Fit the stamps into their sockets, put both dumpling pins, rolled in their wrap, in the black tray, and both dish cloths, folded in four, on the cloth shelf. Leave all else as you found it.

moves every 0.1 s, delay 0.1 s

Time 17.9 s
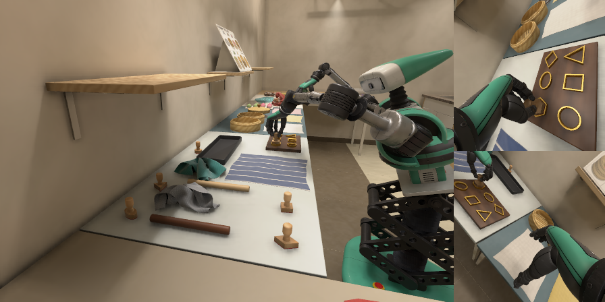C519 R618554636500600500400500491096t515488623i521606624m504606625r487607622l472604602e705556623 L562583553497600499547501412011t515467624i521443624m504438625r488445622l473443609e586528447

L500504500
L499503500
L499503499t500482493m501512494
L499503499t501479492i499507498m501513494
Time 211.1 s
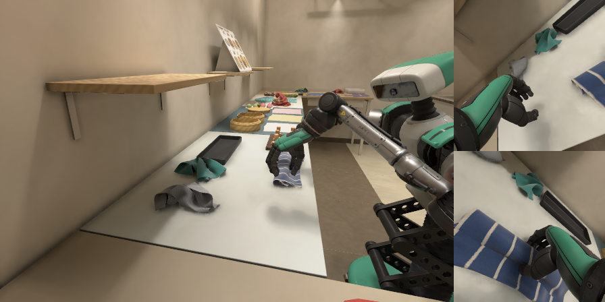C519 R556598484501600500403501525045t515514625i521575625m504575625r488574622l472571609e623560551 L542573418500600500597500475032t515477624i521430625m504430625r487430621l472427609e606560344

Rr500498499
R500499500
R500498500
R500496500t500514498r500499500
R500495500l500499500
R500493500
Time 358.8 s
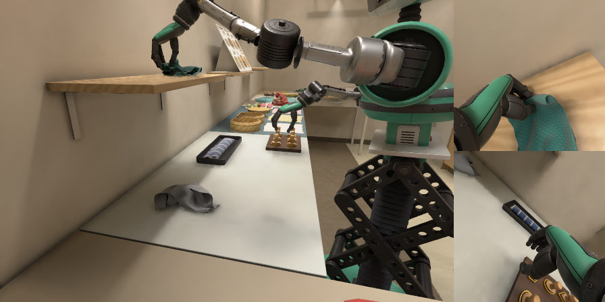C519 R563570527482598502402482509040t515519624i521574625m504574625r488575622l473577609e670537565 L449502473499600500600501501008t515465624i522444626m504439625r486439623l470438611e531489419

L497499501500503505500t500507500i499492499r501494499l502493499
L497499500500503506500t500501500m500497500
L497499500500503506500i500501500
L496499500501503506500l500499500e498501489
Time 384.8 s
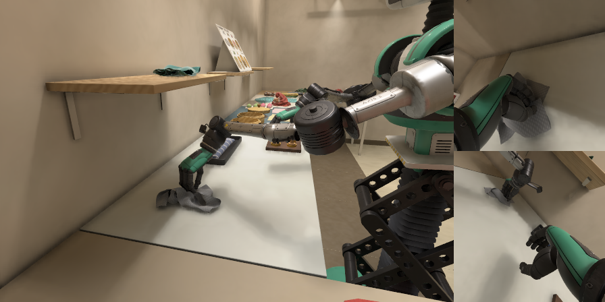C519 R553570487482598498402482488040t515519624i521574625m504574625r488575622l473577609e650537547 L471596435500600500586500550005t516466624i521444626m504447626r487449621l472443610e551534386

L498500498t500495500i500506499m500505500l501506500
L498500498t500495500i500506499
L498500498t500495500
Lt500494500
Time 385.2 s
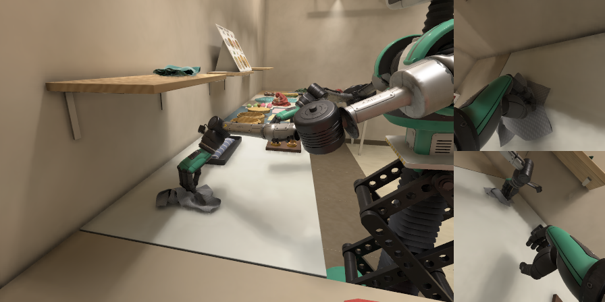C519 R553570487482598498402482488040t515519624i521574625m504574625r488575622l473577609e650537547 L470596434500600500586500550000t515461625i521450625m504453626r487453622l472450610e551534387

L499500500t500493499
L499500500t500493499i499502499
Lt501493497i499504498m501502499
Lt501489496i499507498m501503499
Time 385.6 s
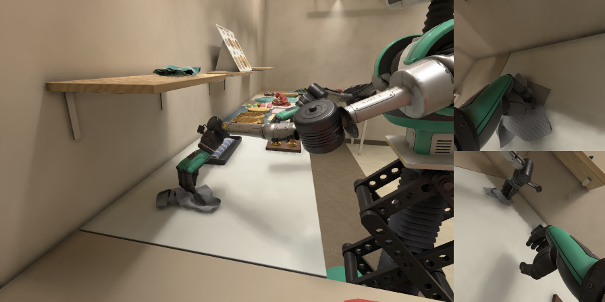C519 R553570487482598498402482488040t515519624i521574625m504574625r488575622l473577609e650537547 L469596434500600500586500550000t514459626i522449626m504453626r487453622l473451610e551533387

hold
Lm500503498
hold
hold
L500499500
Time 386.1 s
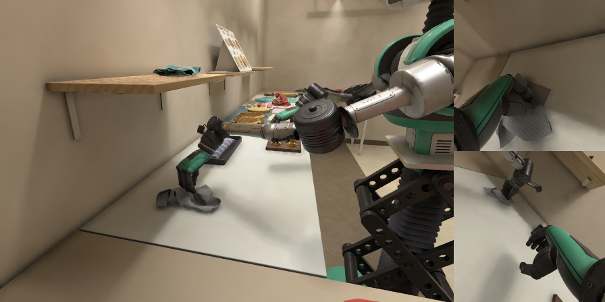C519 R553570487482598498402482488040t515519624i521574625m504574625r488575622l473577609e650537547 L469596434500600500586500550000t515458625i522449626m504453625r487453622l473451610e551533387

L501497500500501500500
L501494500
L501492500500501500500
L501489501500501500500
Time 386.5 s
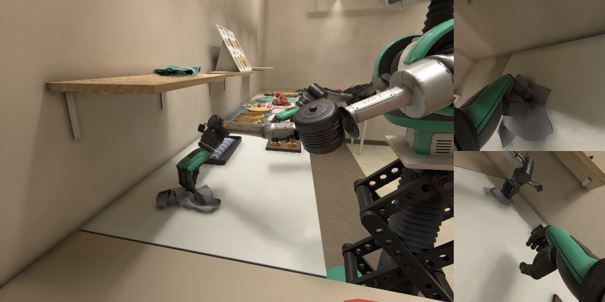C519 R553570487482598498402482488040t515519624i521574625m504574625r488575622l473577609e650537547 L469595434500600500587500549000t515458625i522449626m504453625r487453622l473451610e551533386

L501489501500502500500
L501491500
L501494500
L500496500
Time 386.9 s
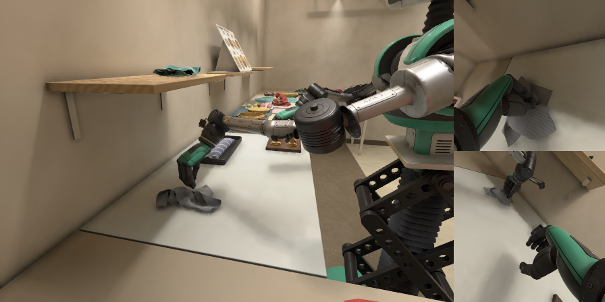C519 R553570487482598498402482488040t515519624i521574625m504574625r488575622l473577609e650537547 L470591434500600500588500548000t515458625i522449626m504453625r487453622l473451610e551532384

L500497500
Lt500499499i499501499m500497500r500496500l500496500
hold
Lt501497499
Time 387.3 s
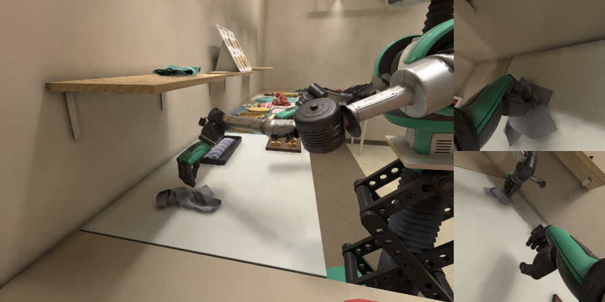C519 R553570487482598498402482488040t515519624i521574625m504574625r488575622l473577609e650537547 L470590434500600500588500548000t515458625i521449626m504452625r487451622l473449609e550532384

Lt501491497i500505498m500501499
L500500500500501500500m500501499r500499500
L501500501500502500500t501501499i500497500m500493500r500492501l498493501
L502499502500503500500t500517501i501483501m499482501r500483501l498484501
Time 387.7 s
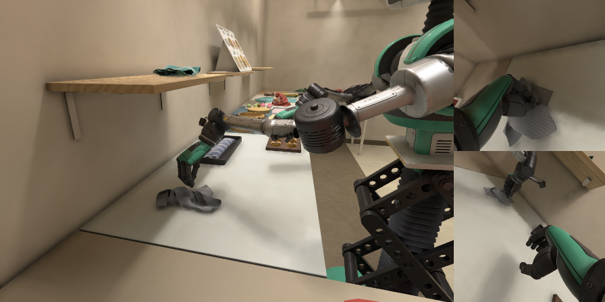C519 R553570487482598498402482488040t515519624i521574625m504574625r488575622l473577609e650537547 L470590434500600500588500547000t515457624i522448626m504450625r487449622l473447610e550532384

L502497502500505500500t500525501i500477500m499478501r500479500l498477500
L503495502500508500500t500524500i499483499m500479500r501485499l501484500
L503494503500511500500i499488499m501487500r500491499l501491499
L503493504500513500500r500493499l502494499
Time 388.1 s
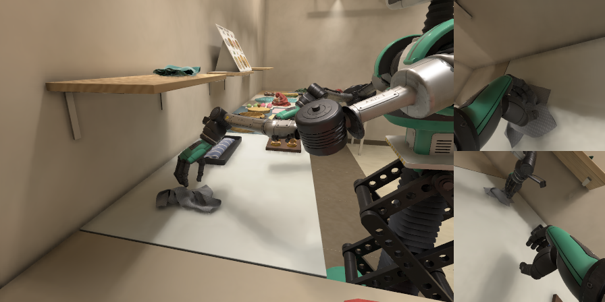C519 R553570487482598498402482488040t515519624i521574625m504574625r488575622l473577609e650537547 L471588435500600499592500538039t515480625i521427625m503426625r488428622l471425610e550532381

L503493506501514500500t500502500i500496500
L503494506501514500500e499496488
L503493505500514500500e498495489
L503492505500513500500
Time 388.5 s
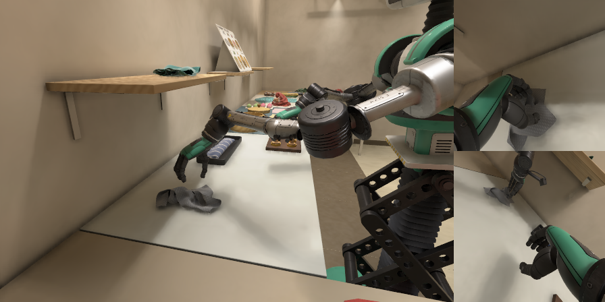C519 R553570487482598498402482488040t515519624i521574625m504574625r488575622l473577609e650537547 L472586438500600500598500518047t515484624i521423625m504423626r488422621l473420609e550532376

L503495504500511499500
L502496503500509500500
L501497502500506500500
L501499500500503500500
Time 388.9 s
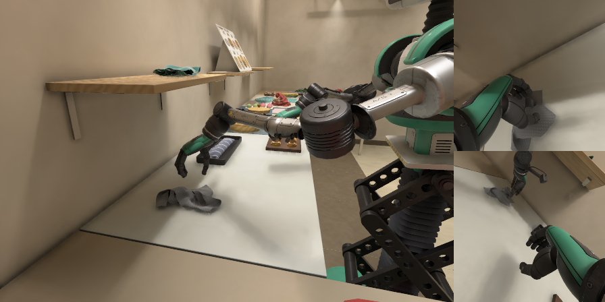C519 R553570487482598498402482488040t515519624i521574625m504574625r488575622l473577609e650537547 L473584439500600499600500502047t515484624i521423625m504423626r488422621l473420609e550531372

hold
L500500500
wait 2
L501499499500499500500t500496500i500503500m500504500r500503500l500502500
L502499498500497500500t500494500i500505500m500505500r500505500l500504500
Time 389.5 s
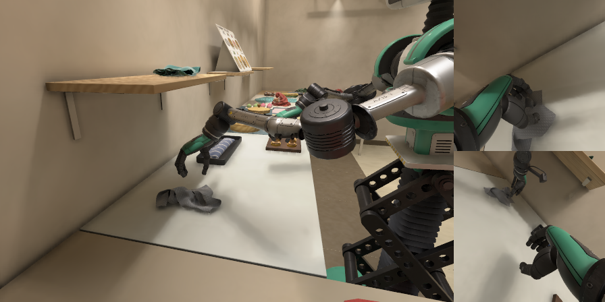C519 R553570487482598498402482488040t515519624i521574625m504574625r488575622l473577609e650537547 L473583440500600500600500501047t515484624i521423625m504423626r488422621l473420609e550531371

L503499495500494500500t500495500
L505498492500491500500i500501500m500501500r500503500l500504500
L507496490500488500500t500493499i500503500m500502499
L508495488500486500500t500499500i500501500m500501500
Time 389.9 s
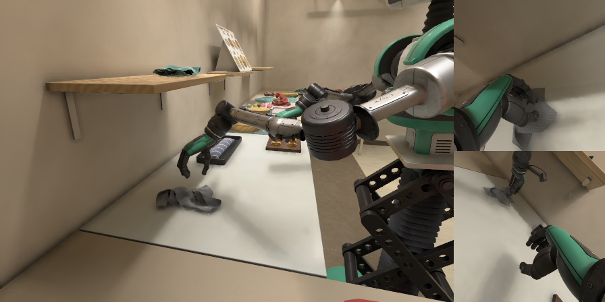C519 R553570487482598498402482488040t515519624i521574625m504574625r488575622l473577609e650537547 L475583437500600500599500512037t515479624i521427625m504427626r488427621l473425609e550531370

L508496486500484500500t500495499i500503499m500502499
L509497485500483499500t500503500i500499500m500500501
L509496486500484499500i500499500
L508495486500484500500
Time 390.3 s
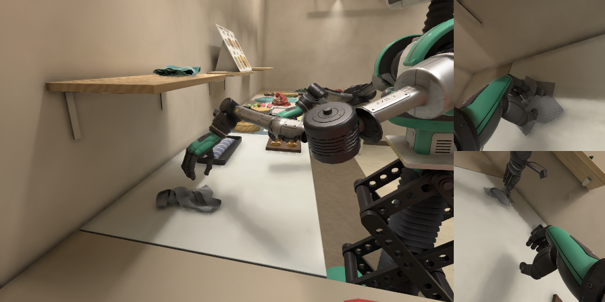C519 R553570487482598498402482488040t515519624i521574625m504574625r488575622l473577609e650537547 L479581431500600500594500535032t515476624i521429625m504428625r488427621l473426609e551532369

L507496487500484500500e499498499
L507498487499484499500m500500499
L507499487499484499500
L508500488500484500500
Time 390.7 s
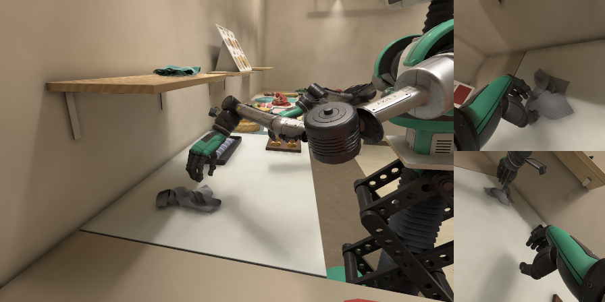C519 R553570487482598498402482488040t515519624i521574625m504574625r488575622l473577609e650537547 L482580425500600500582500557035t515478624i521428625m504428625r488427621l473426609e551532368

L506502490500484500500
L504504490500483500500
L504504490499483499500
L504504490499484499500
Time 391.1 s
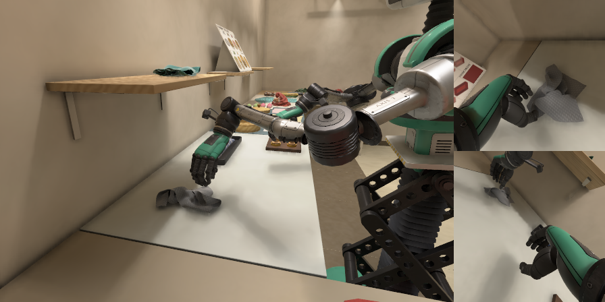C519 R553570487482598498402482488040t515519624i521574625m504574625r488575622l473577609e650537547 L484581420500600500565500576035t515478624i521428625m504428625r488427621l473426609e552533370

L504504491500484500500
L505505491500484500500
L504505491500485500500
L504507492500487500500
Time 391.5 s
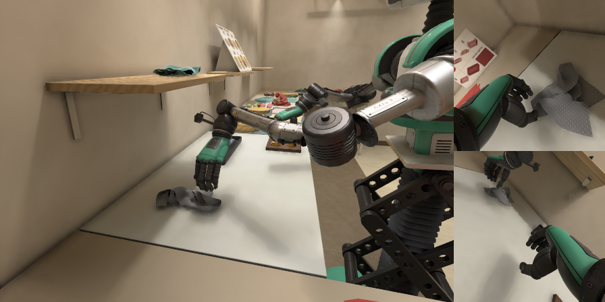C519 R553570487482598498402482488040t515519624i521574625m504574625r488575622l473577609e650537547 L486583416500600500545500589035t515478624i521428625m504428625r488427621l473426609e552535373

L502510495500491500500
L501514497500495500500e500501503
L501517499500498500500
L501518499
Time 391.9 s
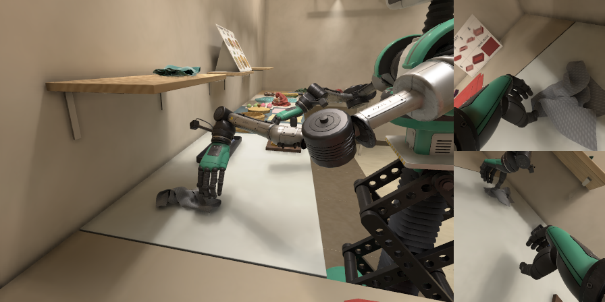C519 R553570487482598498402482488040t515519624i521574625m504574625r488575622l473577609e650537547 L487588414500600500534500594035t515478624i521428625m504428625r488427621l473426609e552536374

L501516500
L500513500
L500509500
L500505500
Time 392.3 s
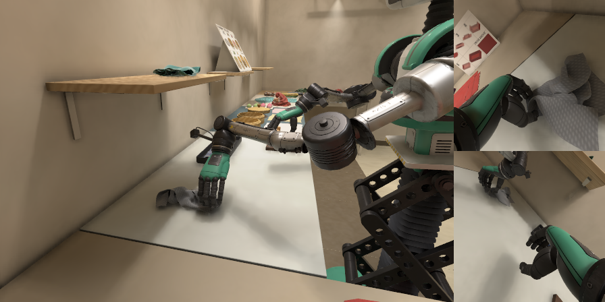C519 R553570487482598498402482488040t515519624i521574625m504574625r488575622l473577609e650537547 L487595414500600500534499594035t515478624i521428625m504428625r488427621l473426609e553538376

L500502500
hold
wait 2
Lt500496500i500504500m500504500r500504500l500504500
L500500501
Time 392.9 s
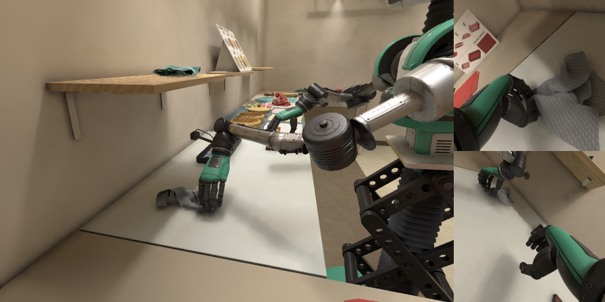C519 R553570487482598498402482488040t515519624i521574625m504574625r488575622l473577609e650537547 L487596414500600500534499594035t515478624i521428625m504428625r488427621l473426609e554539376

Lm500504500r500504500l500504500
Lt500497500i500504500m500504500r500504500l500505500
Lm500504500r500504500l500505500
Lt500497500i500504500m500504500r500504500l500505500
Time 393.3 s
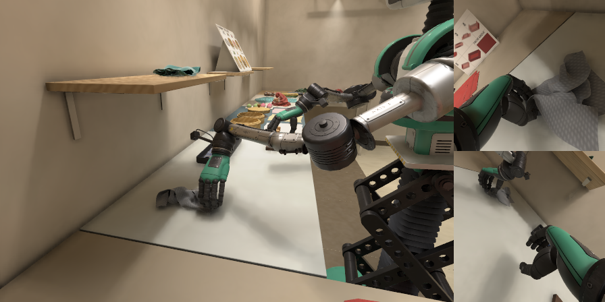C519 R553570487482598498402482488040t515519624i521574625m504574625r488575622l473577609e650537547 L487596415500600500534499594027t515474624i521432625m504433625r488432621l473431609e554539376

Li500504500m500504500r500504500l500505500
Lt500497500i500504500m500504500r500504500l500505500
Lt500497500i500504500m500504500r500504500l500505500
Lt500497500i500504500m500505500r500504500l500505500
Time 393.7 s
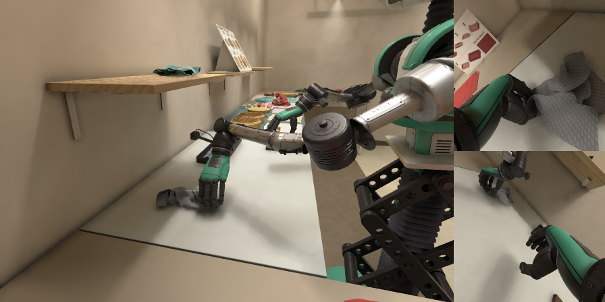C519 R553570487482598498402482488040t515519624i521574625m504574625r488575622l473577609e650537547 L487596415500600501534499594019t515471624i521437625m504438625r488437621l473437609e554539376

Lt500497500i500504500m500505500r500504500l500506500
Lt500497500i500504500m500505500r500504500l500506500
Lt500497500i500504500m500505500r500504500l500506500
Lt500496500i500504500m500505500r500504500l500506500
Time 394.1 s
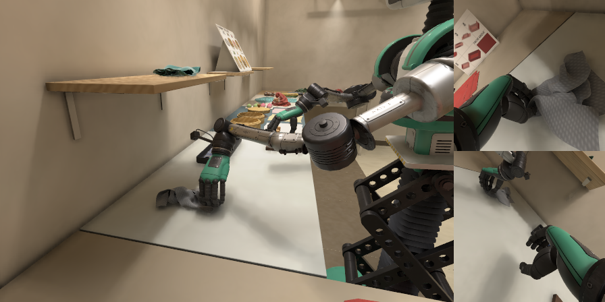C519 R553570487482598498402482488040t515519624i521574625m504574625r488575622l473577609e650537547 L487596415500600501534499594010t515468624i521442625m504444625r488442621l472444609e554539376

Li500504500m500505500r500504500l500505500
Lt500496500i500505500m500505500r500504500
Lt499496500i500505500m500505500r500505500
Li500505500r500505500
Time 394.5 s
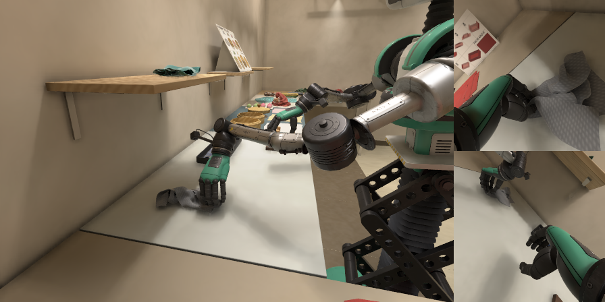C519 R553570487482598498402482488040t515519624i521574625m504574625r488575622l473577609e650537547 L487596415500600501534499594001t516464624i521447625m504450625r488447621l472450610e554539376

L499500500t500495500i500506499r500505500
Lt500494499
L499500500t500496499i500503499
L499500499t501490497i499506498m500504498
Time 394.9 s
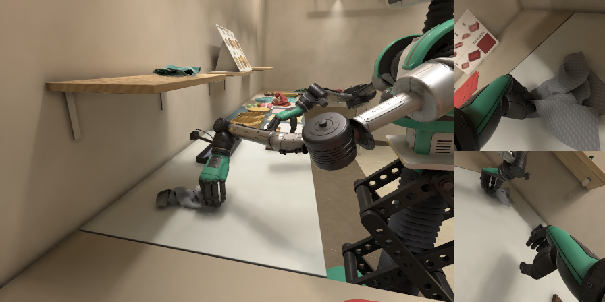C519 R553570487482598498402482488040t515519624i521574625m504574625r488575622l473577609e650537547 L487596415500600501534499594000t515464625i522450626m504451626r487453622l472451610e554539376

Lt502484494i498510496m501506497
L499499499t502480492i498512495m501507496
hold
hold
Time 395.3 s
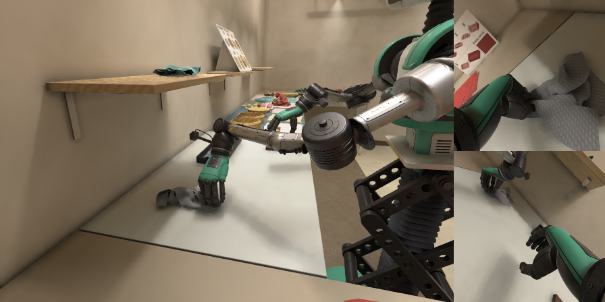C519 R553570487482598498402482488040t515519624i521574625m504574625r488575622l473577609e650537547 L486596414500600501534499594000t515463625i520450625m504452626r488453621l472451610e554538376

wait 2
L502497500t503478492i499512495
L503494500499502500500
L506490500499504500500
L509485501499506501500t503478491m500507496
